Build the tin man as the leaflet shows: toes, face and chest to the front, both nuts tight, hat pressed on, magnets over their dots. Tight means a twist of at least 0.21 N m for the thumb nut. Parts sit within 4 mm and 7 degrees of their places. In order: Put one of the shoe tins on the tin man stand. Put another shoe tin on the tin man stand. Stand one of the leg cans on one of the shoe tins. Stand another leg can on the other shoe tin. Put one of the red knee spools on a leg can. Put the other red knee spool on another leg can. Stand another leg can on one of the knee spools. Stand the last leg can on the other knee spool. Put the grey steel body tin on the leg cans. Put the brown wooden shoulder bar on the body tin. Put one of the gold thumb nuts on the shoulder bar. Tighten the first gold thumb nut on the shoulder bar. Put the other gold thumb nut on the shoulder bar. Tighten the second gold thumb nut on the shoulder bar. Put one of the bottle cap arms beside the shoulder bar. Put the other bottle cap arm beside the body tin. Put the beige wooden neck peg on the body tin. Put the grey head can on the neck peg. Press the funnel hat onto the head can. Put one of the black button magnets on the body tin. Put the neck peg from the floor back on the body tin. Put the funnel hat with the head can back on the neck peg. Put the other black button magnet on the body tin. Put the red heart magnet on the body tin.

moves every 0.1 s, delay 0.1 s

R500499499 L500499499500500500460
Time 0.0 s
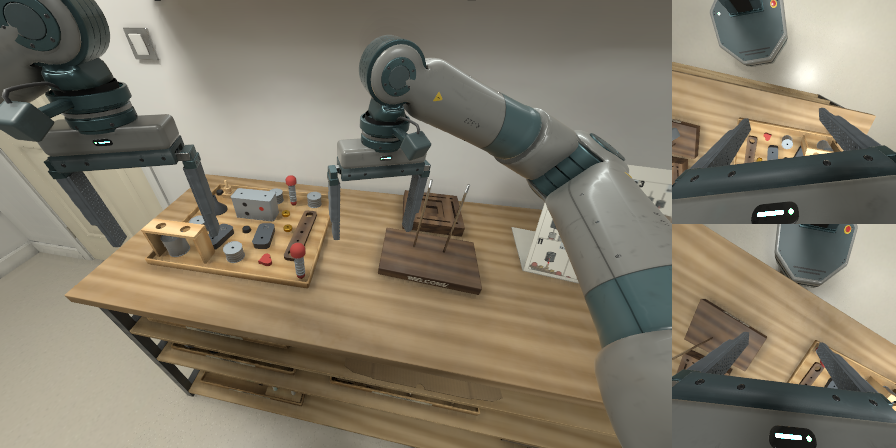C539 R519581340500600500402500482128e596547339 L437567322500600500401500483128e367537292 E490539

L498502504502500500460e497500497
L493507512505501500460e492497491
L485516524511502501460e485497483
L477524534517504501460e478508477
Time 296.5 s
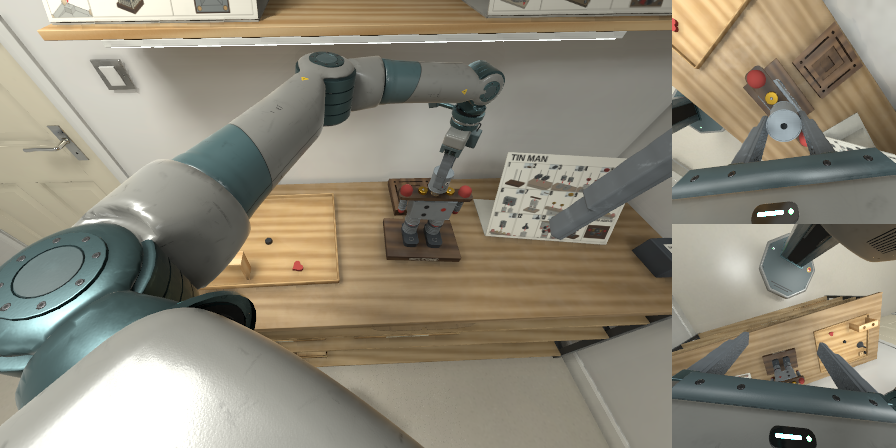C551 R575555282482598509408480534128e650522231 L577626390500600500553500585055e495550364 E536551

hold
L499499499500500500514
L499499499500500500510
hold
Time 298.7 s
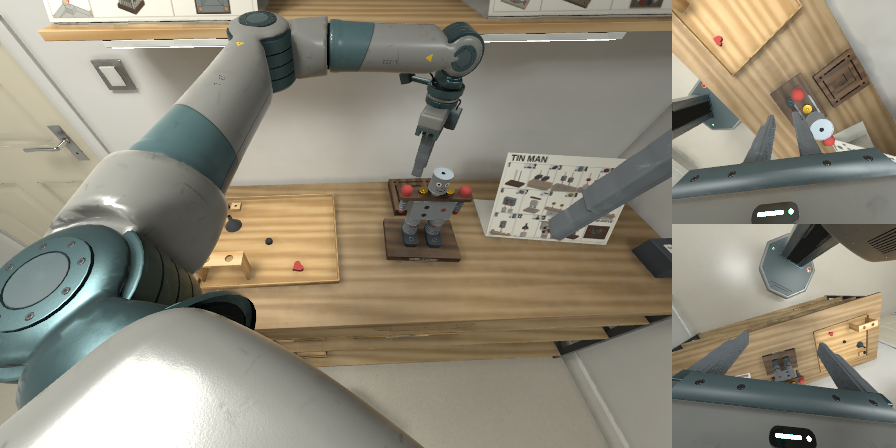C550 R575555282482598509408480534128e650522231 L548606378498600499547501588033e465537371 E536551

L424501489496496505500
L423503491496496506500
L423505494496496506500
L423508496497496506500
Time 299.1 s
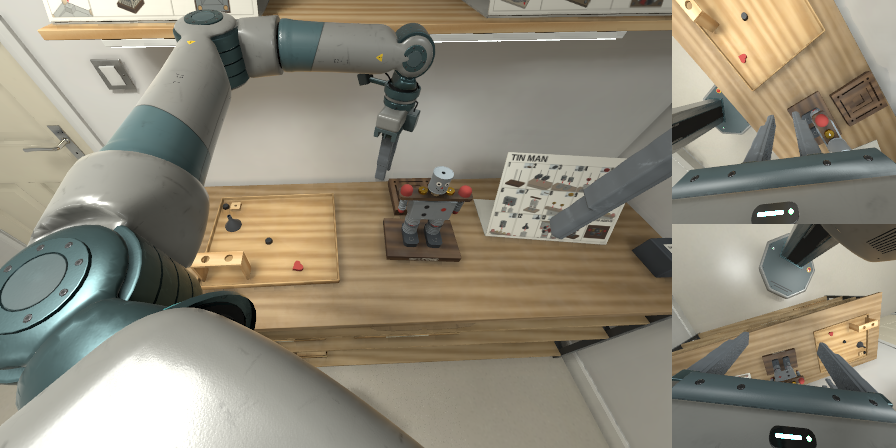C550 R575555282482598509408480534128e650522231 L525607375493600496543507590033e444537371 E536551

L424510498497495506500
L425511500498495505500
L425512502499494505500e443508485
L426514504500493504500e440507481
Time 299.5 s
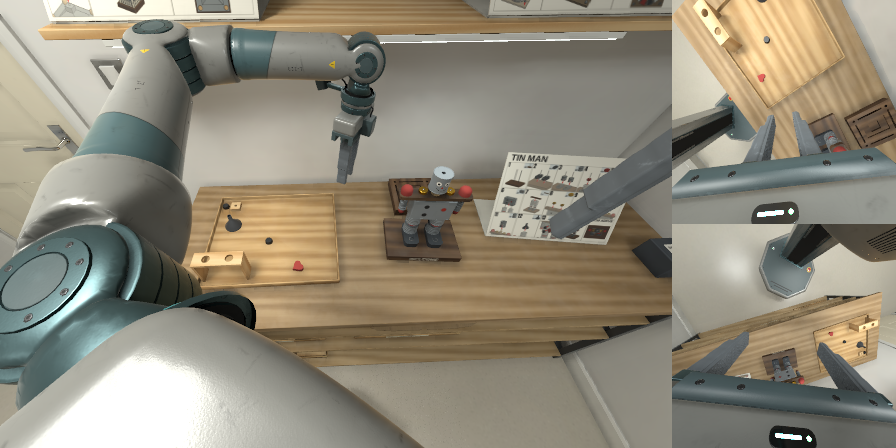C551 R575555282482598509408480534128e650522231 L501610376488599493537511592033e425540367 E536551

L427516507500492502500e442507478
L428518509501491501500
L430519512502490500500
L432521513503489499500
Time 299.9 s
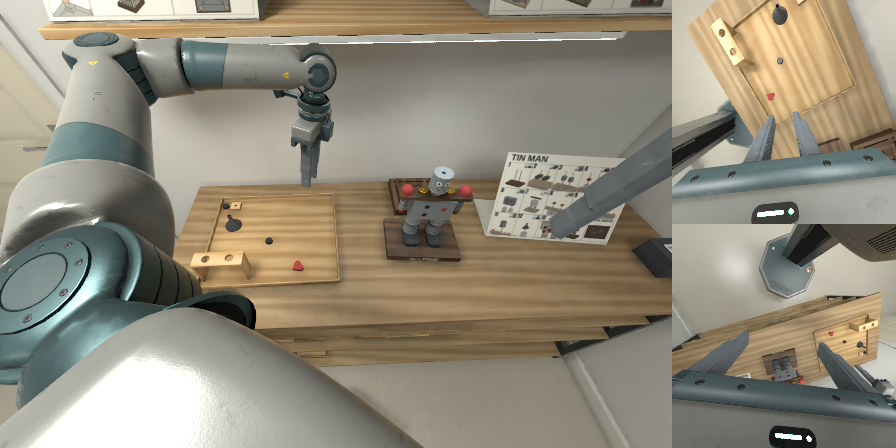C550 R575555282482598509408480534128e650522231 L478616379488599493528510595033e405543359 E536551

L433522515503488498500
L433523516503487497500
L433524516504487496500
L433524516504487496500
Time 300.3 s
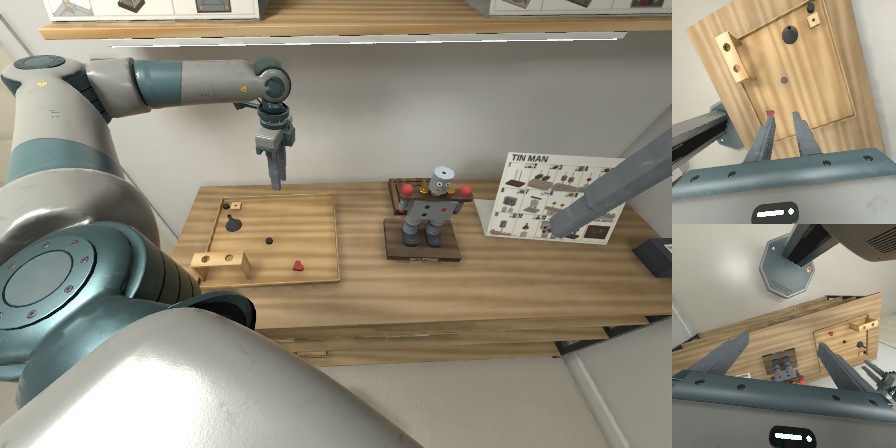C550 R575555282482598509408480534128e650522231 L456624384492600494515507599033e388547347 E536551

L433524516504487496500
L434523516504488496500
L434523516504489497500
L434522517503489497500
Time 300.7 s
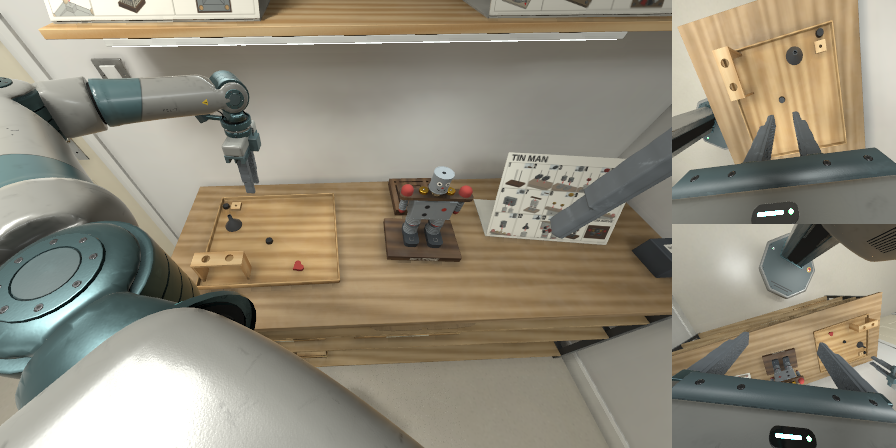C550 R576555282482598509408480534128e651522231 L435632390497600497501503600033e375549335 E536551

L433522517503490498500
L434523516502491498500
L436528516502492499500
L440534516502493499500
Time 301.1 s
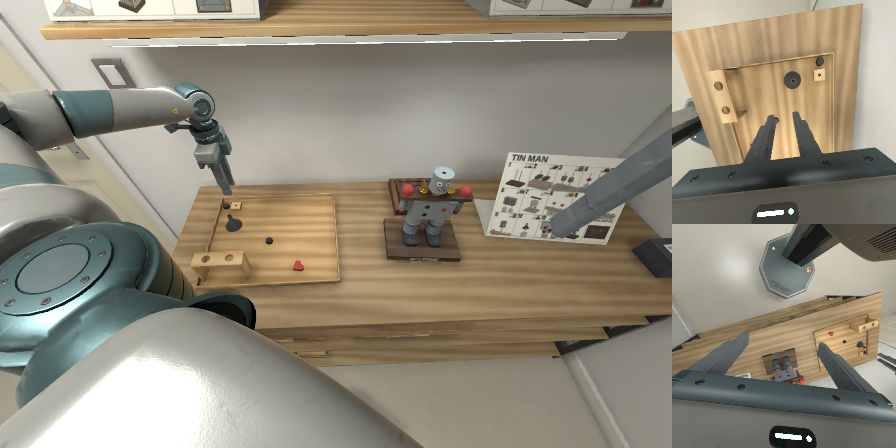C550 R576555282482598509408480534128e651522231 L414640395500600499491501600033e369549328 E536551

L451543514501494500500
L465552513
L484559509
L498562507
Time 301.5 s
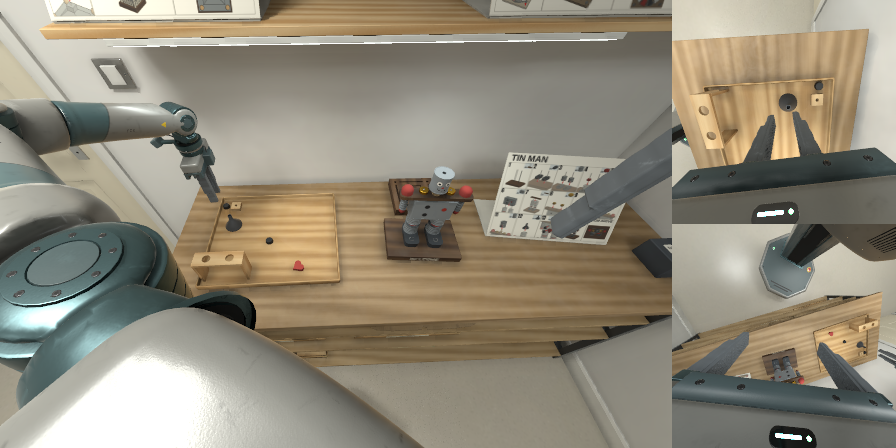C550 R576555282482598509408480534128e651522231 L401656400501600499486501599033e372550331 E536551

L507554505
L509543503
L507529501e515506517
L505518499
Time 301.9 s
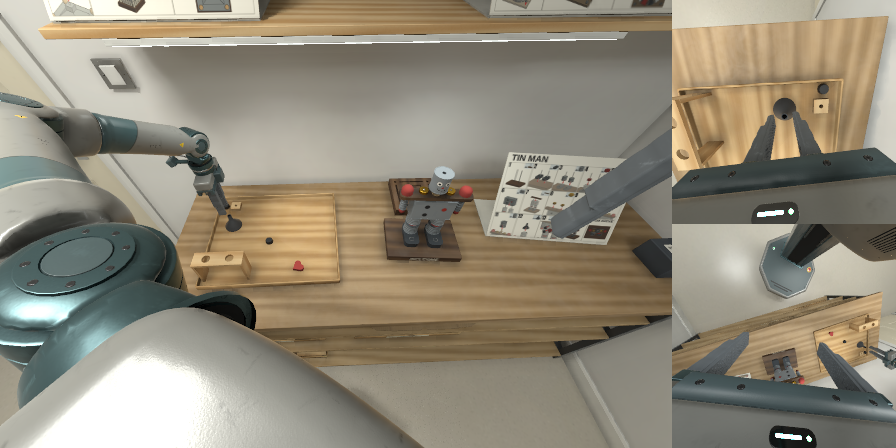C551 R576555282482598509408480534128e651522231 L403672401500600499486501599033e378554338 E536551

L503508500
L502503499501500500500
hold
hold
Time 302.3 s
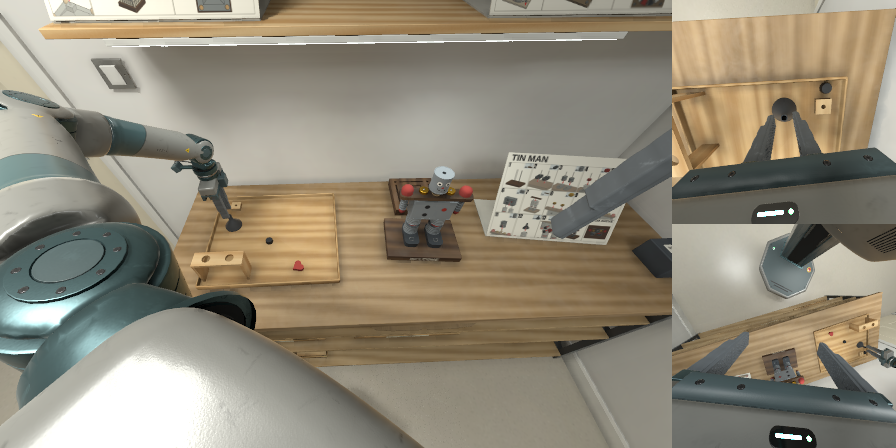C550 R576555282482598509408480534128e651522231 L404675402500600500486500599033e379554339 E536551

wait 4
L501498498
hold
hold
L501498499
hold
hold
L501506499
L502514499
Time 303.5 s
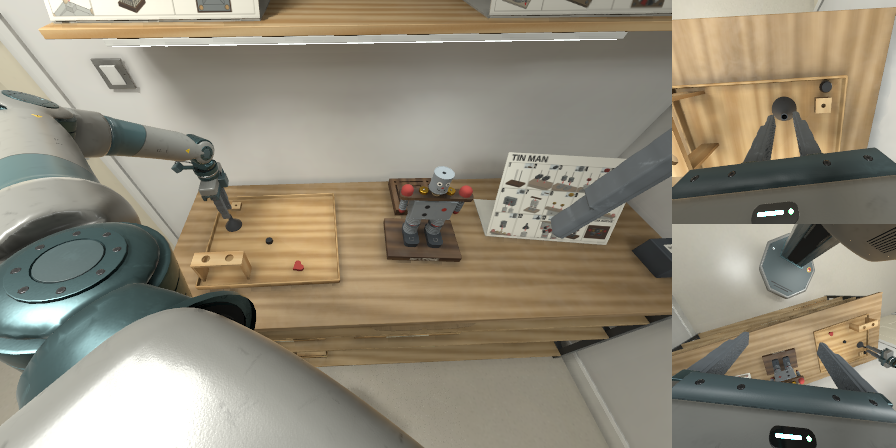C550 R576555282482598509408480534128e651522231 L404674402501600500486500599033e379554339 E536551

L502520499
L502520499
L500516499
L500512499
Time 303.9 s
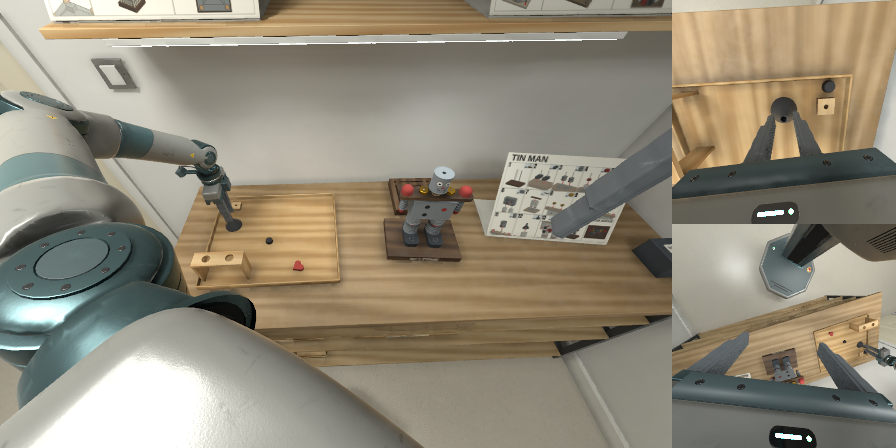C550 R576555282482598509408480534128e651522231 L404681402501600500486500599033e383557342 E536551

hold
L500502499
hold
hold
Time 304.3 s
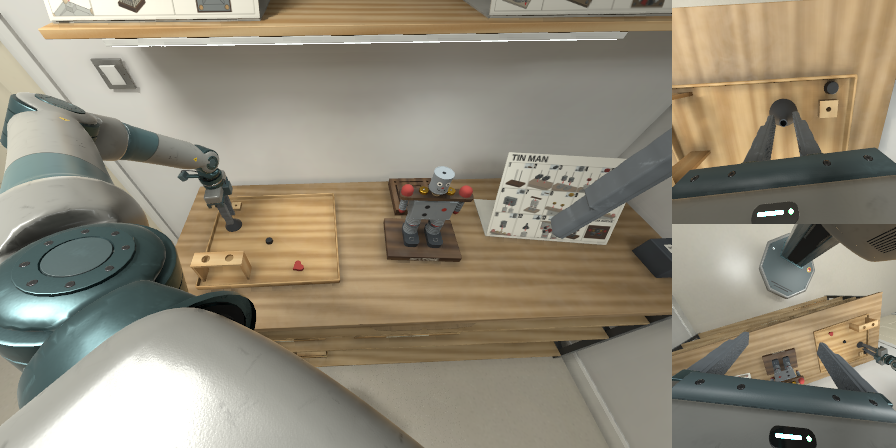C550 R576555282482598509408480534128e651522231 L404683402501600500486500599033e384557343 E536551

L500499499500500500474
hold
hold
hold
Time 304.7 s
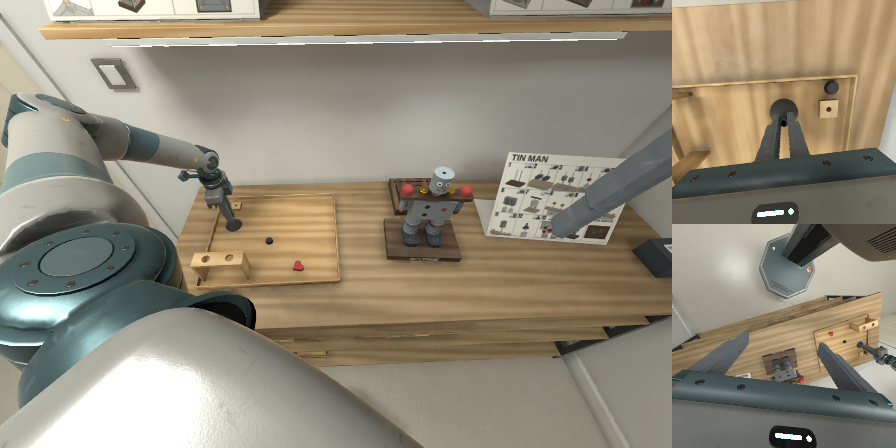C550 R576555282482598509408480534128e651522231 L404683402501600500486500599013e384558343 E536551

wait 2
L510493499
L522486499
L539477497500503500500
L550470495500505500500
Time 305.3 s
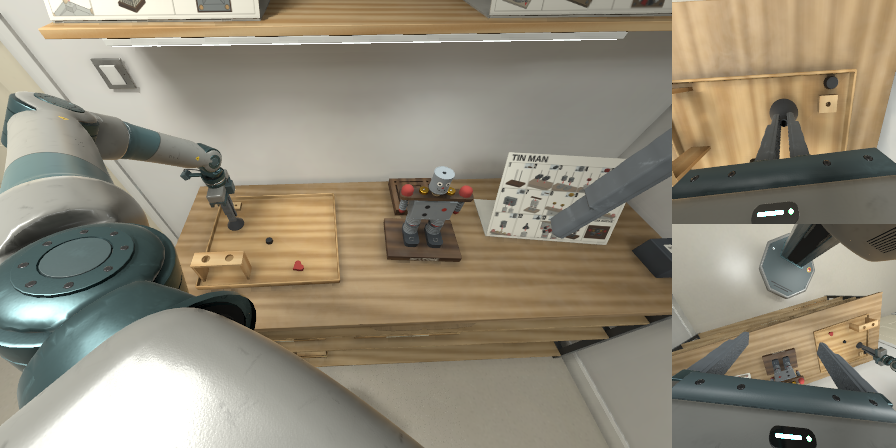C551 R576555282482598509408480534128e651522231 L410680402501600500486500599013e384557343 E536551

L559465492500508500500
L563463491500509500500
L564463490500511500500e512491512
L565464490500512500500
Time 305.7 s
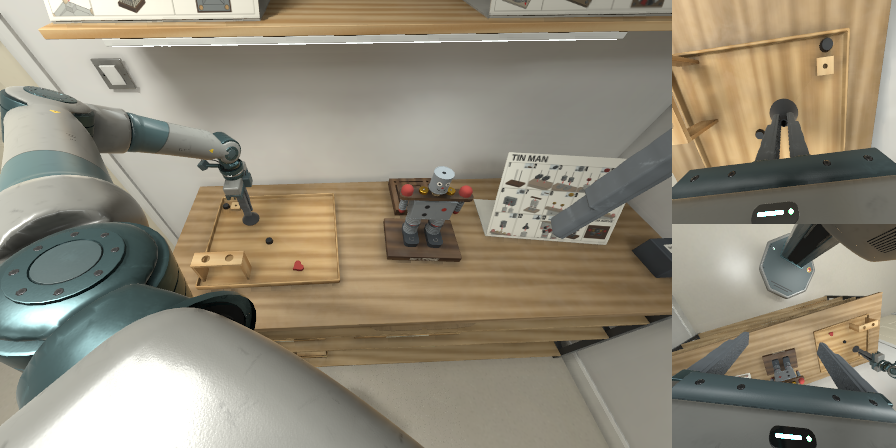C550 R576555282482598509408480534128e651522231 L429670400500600500496500600013e385554345 E536551

L565464490500513500500
L565464490499513500500
L565463491499514500500
L565463491500514500500
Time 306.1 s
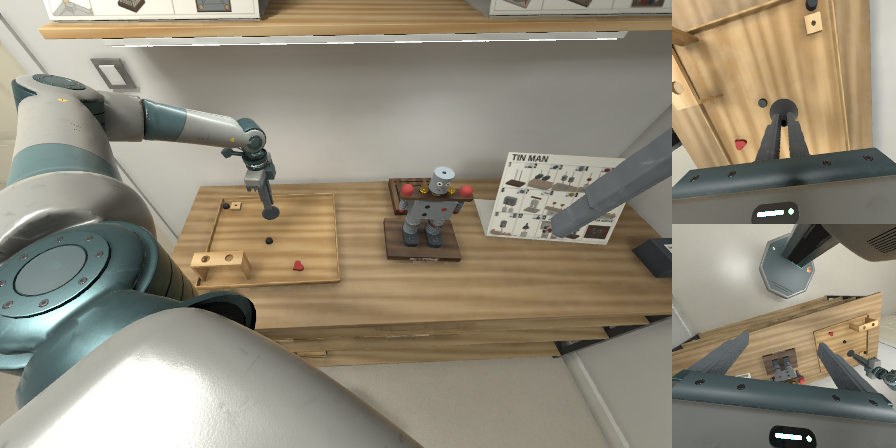C550 R576555282482598509408480534128e651522231 L450658397500600500510500599013e391552350 E536551

L565463490500515500500
L565464490500515500500
L565464490500515500500e539488525
L566465490500515500500e543485524
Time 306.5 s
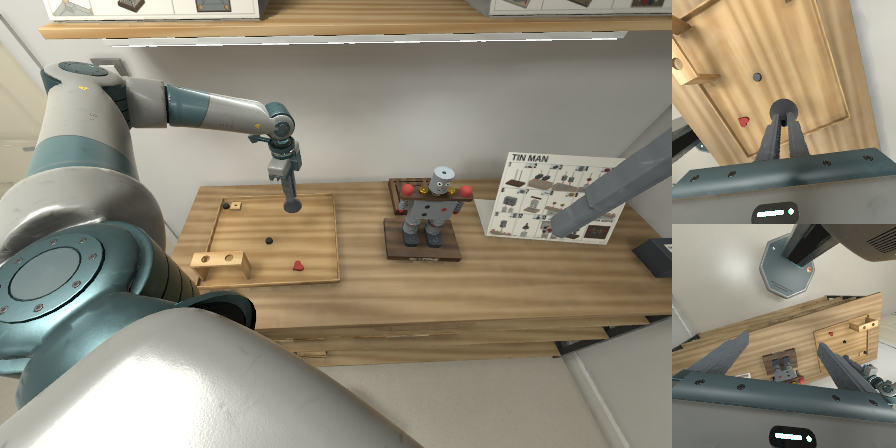C550 R575555282482598509408480534128e650522231 L470647395500600500527500596013e401549357 E536551

L566464490500515499500
L566465489500515500500
L566465489500515500500
L566466489500516500500
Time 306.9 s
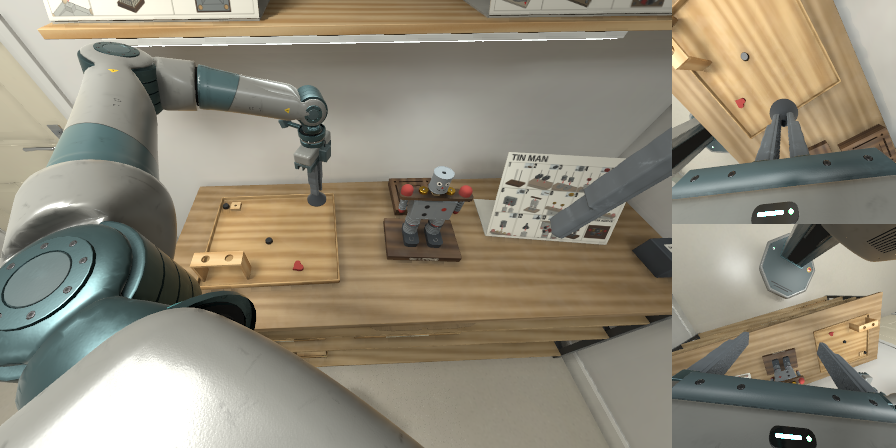C551 R575555282482598509408480534128e650522231 L491636392500600500542500591013e415544364 E536551

L566467489499516500500
L567468490500516499500e559485516
L567469489500515499500e559483513
L567469489500515499500
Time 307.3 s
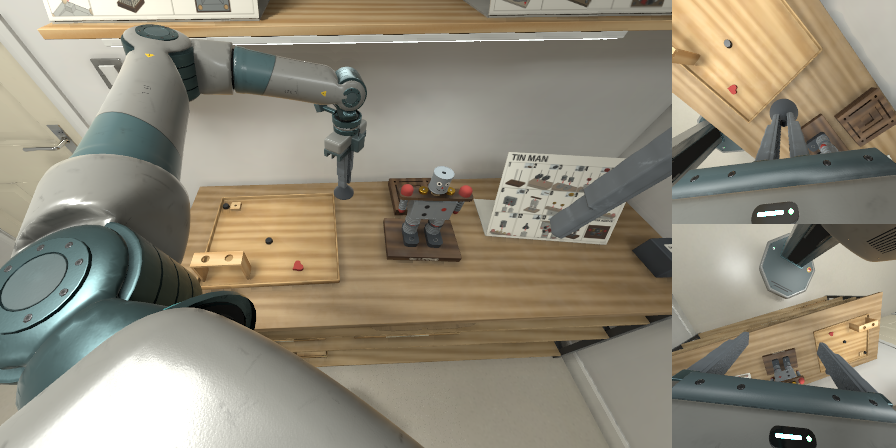C551 R575555282482598509408480534128e650522231 L513626389500600499558500582013e432540369 E536551

L567469488500515500500
L567470487500514500500
L567472487501514500500
L567473487501513499500
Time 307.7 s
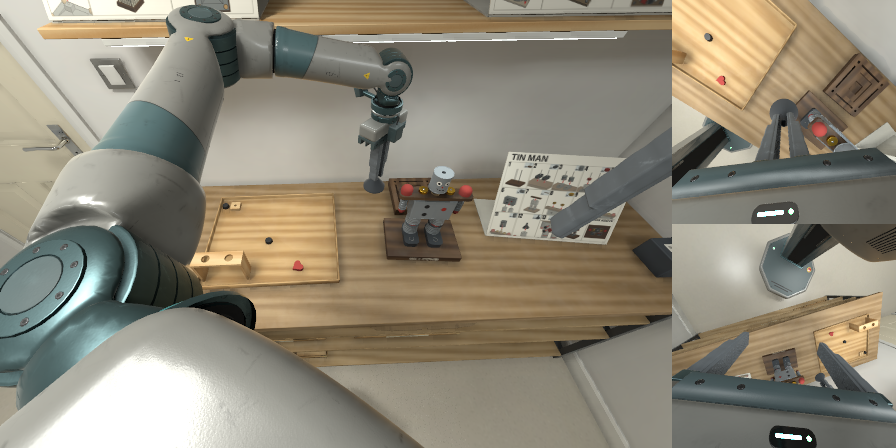C551 R575555282482598509408480534128e650521231 L534617386500600499570501571013e452535371 E536551

L568474487501513499500
L568474487500512499500
L568476487500511500500
L565478487500510500500
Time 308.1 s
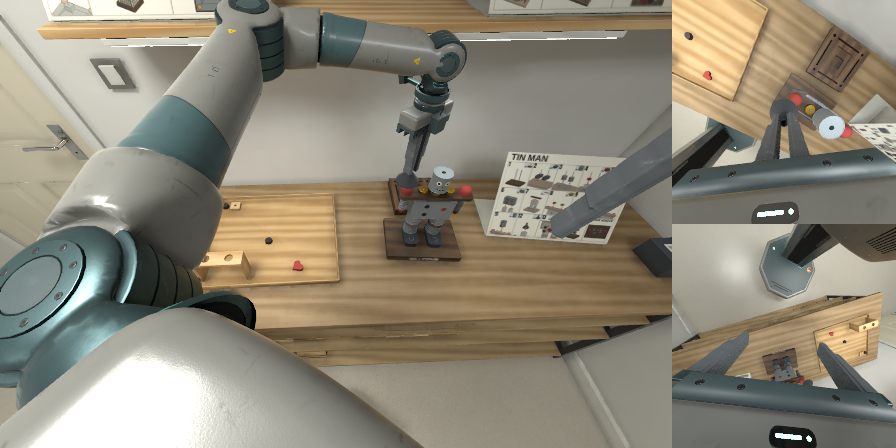C551 R575555282482598509408480534128e650521231 L556609383500600499579501561013e472532370 E536551

L556483490501508499500
L544489494501506499500
L530495498
L519499500
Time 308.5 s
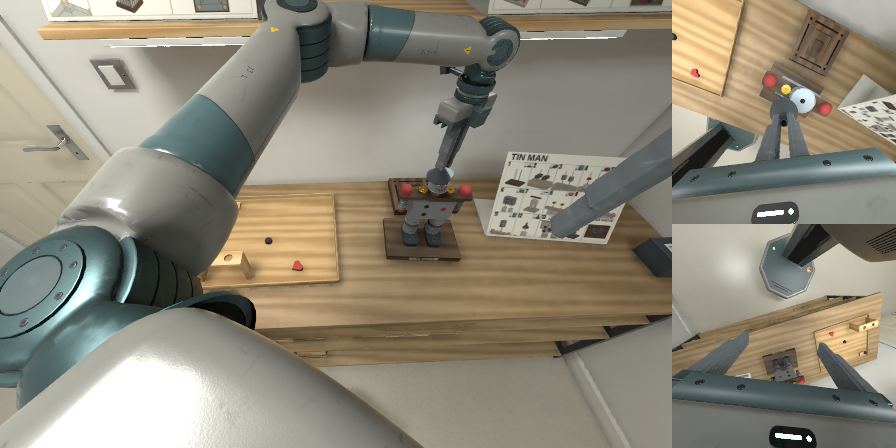C550 R575555282482598509408480534128e649521231 L572605381500600499584500555013e488531366 E536551

L510501501
hold
hold
hold
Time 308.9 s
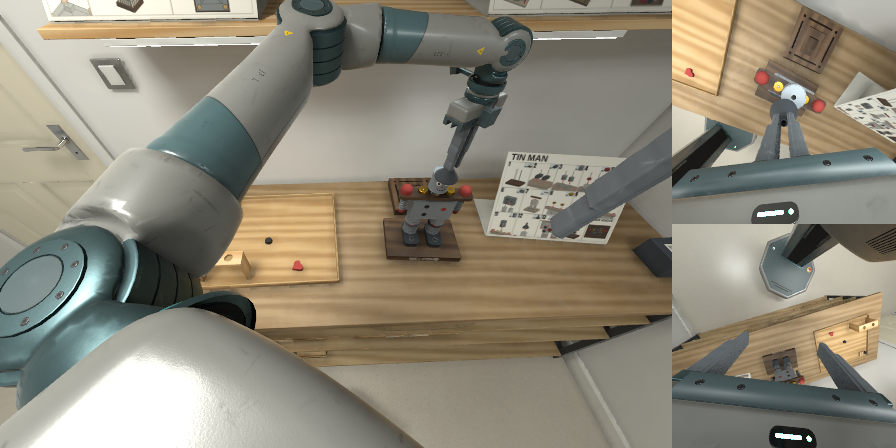C550 R575555282482598509408480534128e650521231 L575605381500600500584500554013e491532365 E536551

hold
hold
hold
L497500500
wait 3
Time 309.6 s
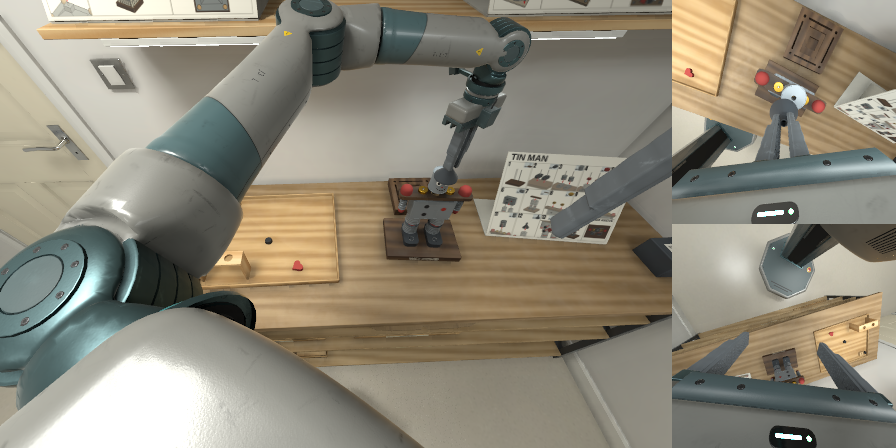C550 R575555282482598509408480534128e650521231 L574605381500600500584500554013e490532365 E536551

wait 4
L501499507
L503500515
L504502523
L505504524
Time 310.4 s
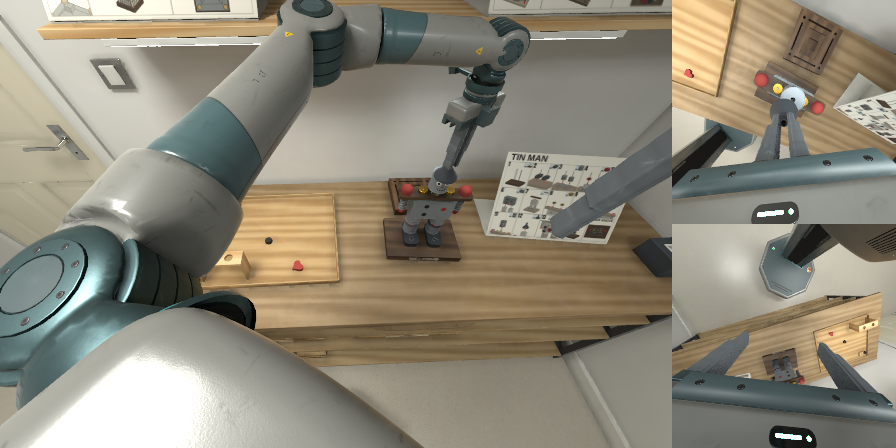C550 R575555282482598509408480534128e650521231 L575606384500600499584500555013e492533365 E536551

L504506519
L502506511
L500506504
L499506500
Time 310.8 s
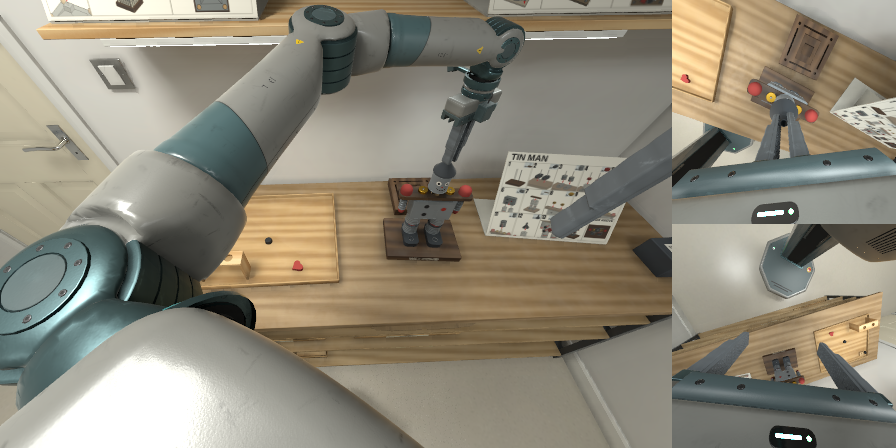C551 R575555282482598509408480534128e649521231 L576608390500600499584500555013e495535364 E536551

L498507498
L498507498
hold
hold
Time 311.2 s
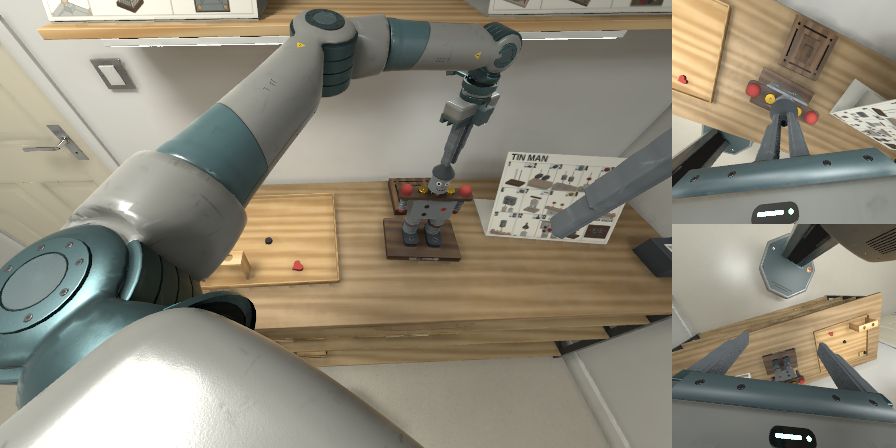C550 R575555282482598509408480534128e650521231 L576609390501600500584500554013e495536364 E536551

hold
L499499500500500500500
hold
hold
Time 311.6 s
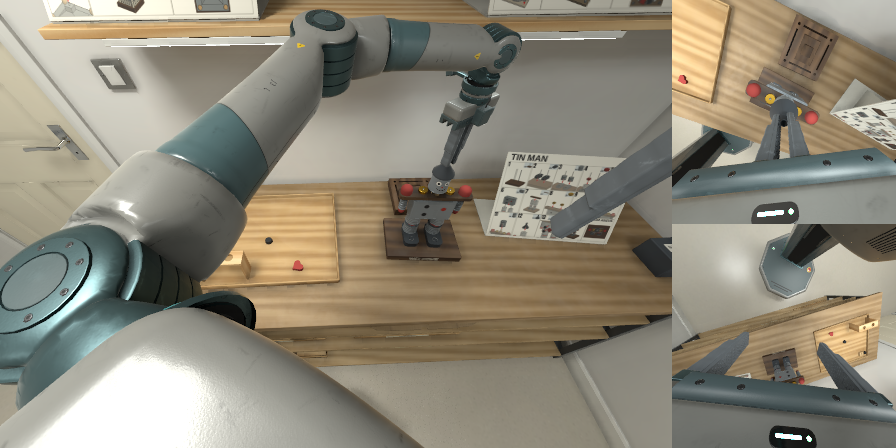C550 R575555282482598509408480534128e650522231 L576609390500600500584500554013e495536364 E536551

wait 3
L498499499500500500500
hold
L499499499500500500514
L499499499500500500512
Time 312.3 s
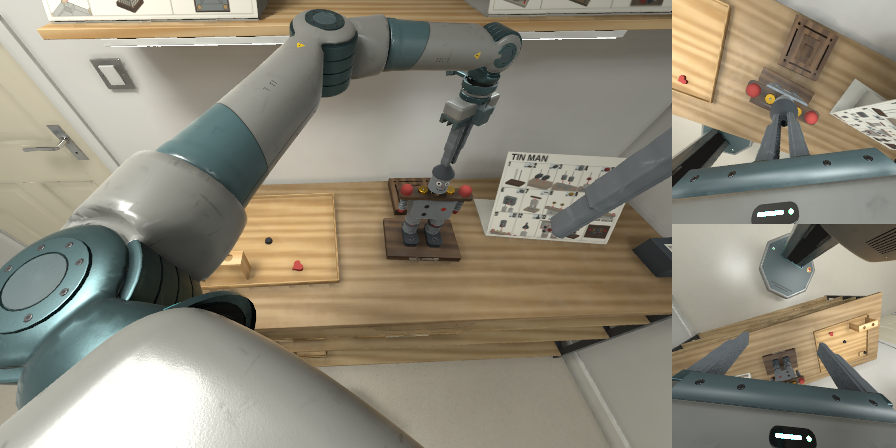C550 R575555282482598509408480534128e650521231 L576609390500600500584500554013e495536364 E536551

hold
hold
hold
hold
L490498503
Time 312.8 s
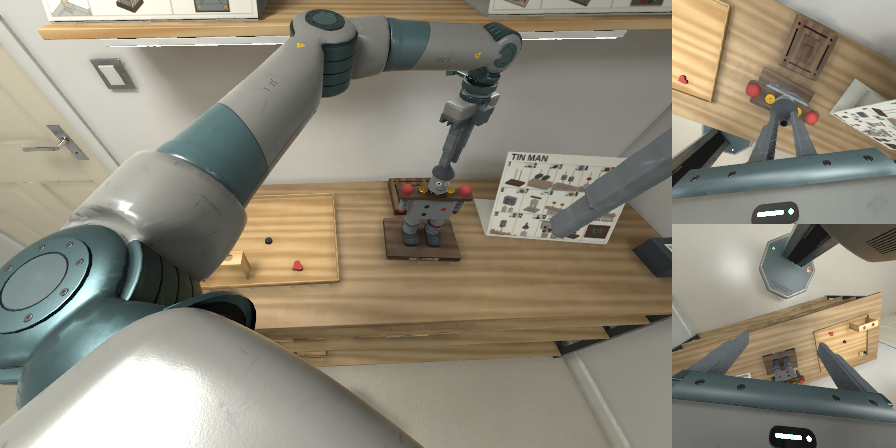C550 R575555282482598509408480534128e650521231 L576609390500600500584500554025e495536364 E536551

L480498507
L465503508
L453511504
L443522498
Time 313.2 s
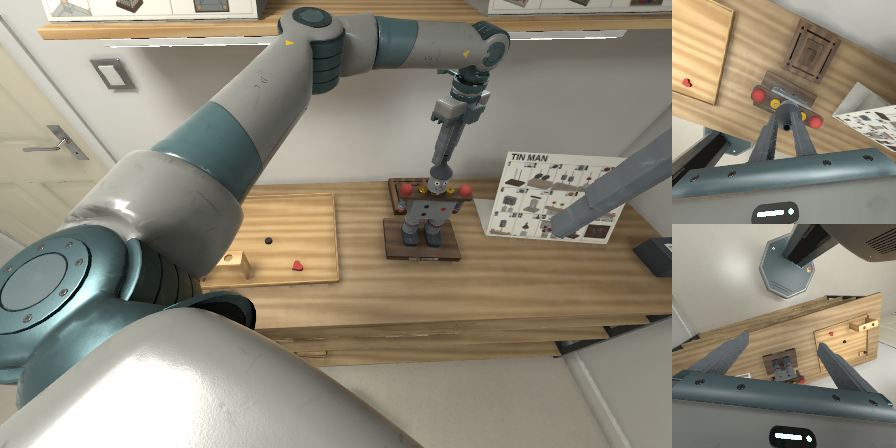C550 R575555282482598509408480534128e649521231 L568610392500600500584500555025e486535367 E536551

L437530494
L433537491
L429547489
L430553488
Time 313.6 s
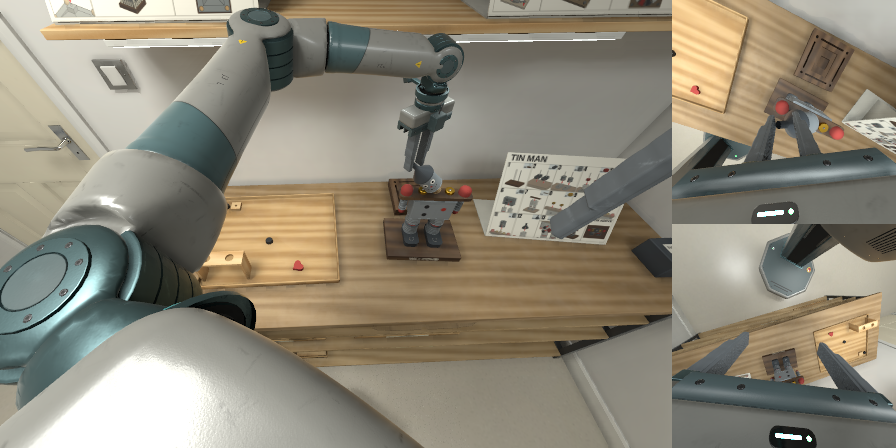C550 R575555282482598509408480534128e651522232 L549618391503600501584497555025e465539373 E536551

L434546491497500503500
L435534491498499501500
L433532488498498500518
L433532488499498498500e439515493
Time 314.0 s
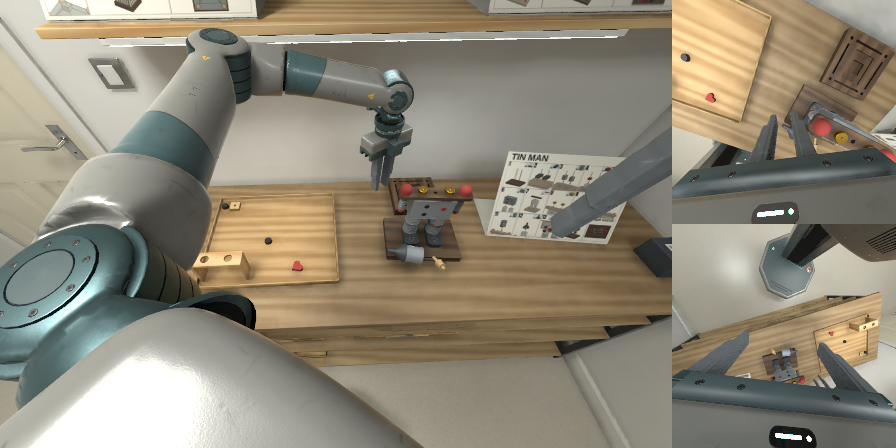C551 R575555282482598509408480534128e649521231 L527632387501600499583499555030e444545371 E536551

L434533489499498498500e440514490
L434534491499498497500e441513487
L434535492499499497500
L434534492499499496500
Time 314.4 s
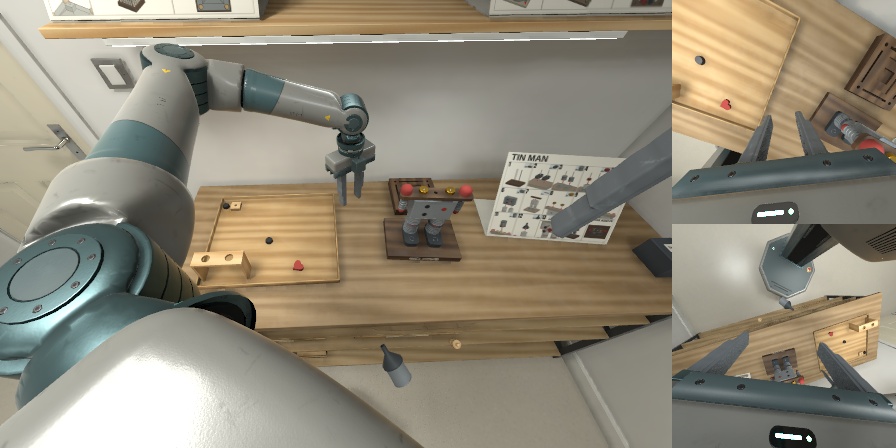C550 R575554282482598509408480534128e650521231 L506643385504600498582497557043e425549368 E536551

L435532491499500494500
L435532490500501493500
L436531491500502491500
L436531491499501490500
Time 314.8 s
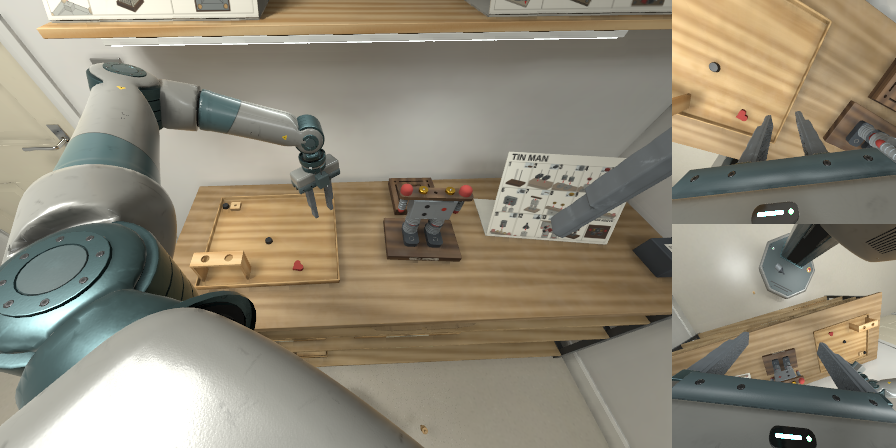C550 R575554282482598509408480534128e650521231 L486654383512599498582492557043e404553359 E536551

L437531490497499489500
L437530489492491488500
L437530489487483488500
L439528490482473489500
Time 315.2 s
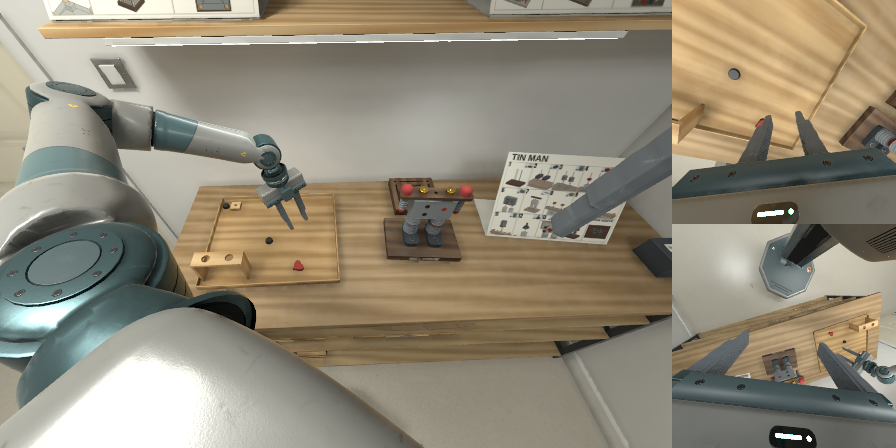C550 R575554282482598509408480534128e650522231 L465664380525597492576486563043e387555347 E536551

L442528491479467489500
L447530497478465489500
L453532503480467489500
L465531511487477492500
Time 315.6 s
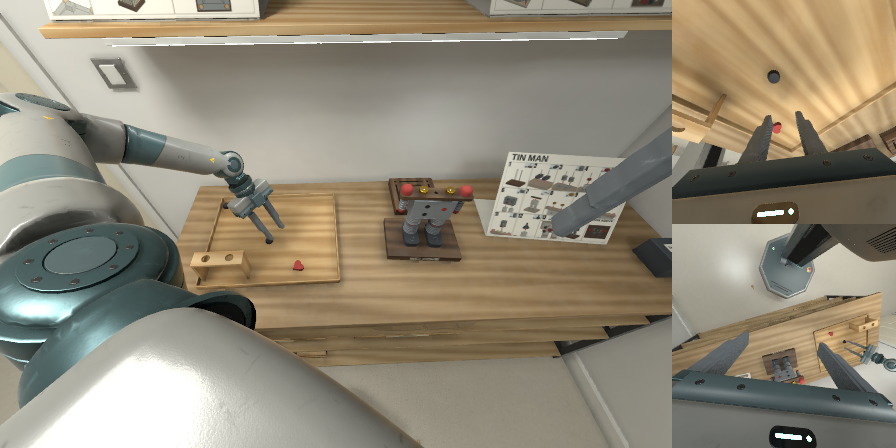C550 R576554282482598509408480534128e651522231 L448675378541589481548496588043e381557341 E536551

L478527515493487496500
L490520514
L496514511
L499507506
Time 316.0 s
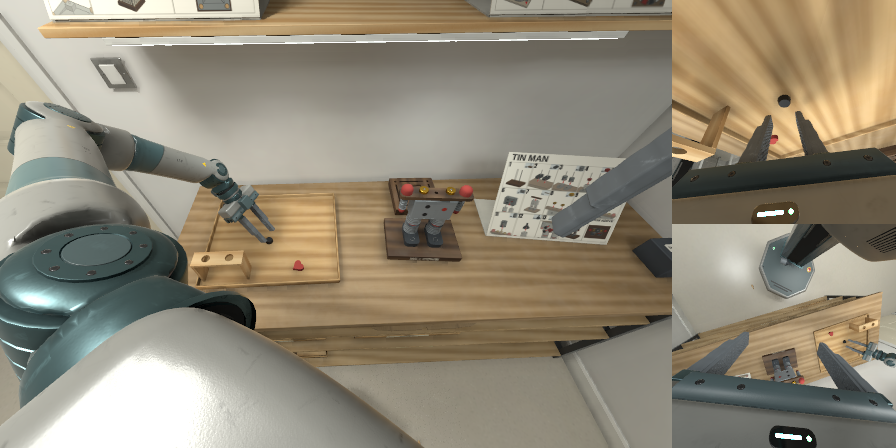C551 R576554282482598509408480534128e651522231 L442682382547586481537501593043e385562343 E536551

hold
hold
L500499499
hold
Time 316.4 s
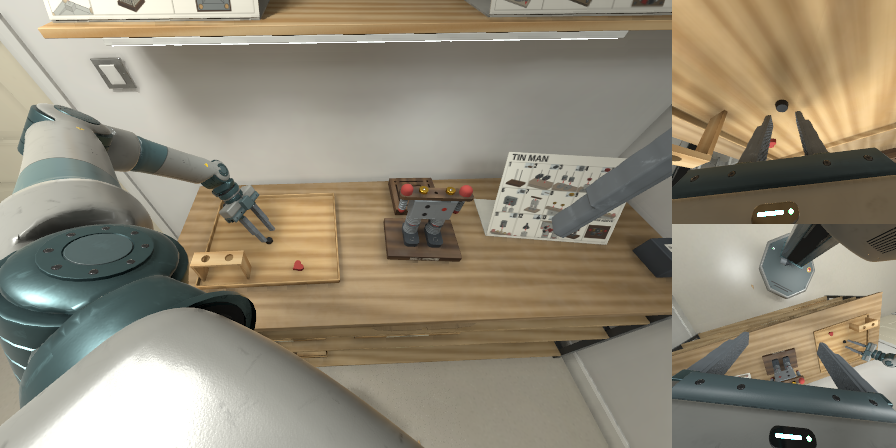C550 R576554282482598509408480534128e651522231 L442683383547586481537500593043e385562344 E536551

hold
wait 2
L502498498e504498504
hold
hold
